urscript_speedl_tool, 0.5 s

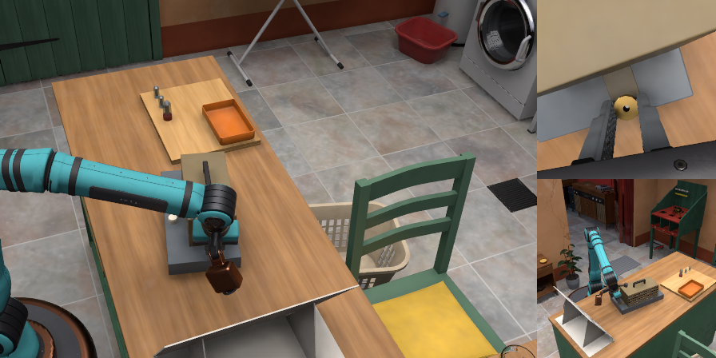R -74 1239 1076, -5 97 25, 100 3 6, 23. Base. Camera 1312, 4 67 74, 100 -5 0

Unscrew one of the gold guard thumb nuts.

speedl(in_tool([0.000, 0.000, 0.000, 0.00, 0.01, -2.01]), a=5)
rq_move(213)
set_base([0.000, 0.000, 0.000])
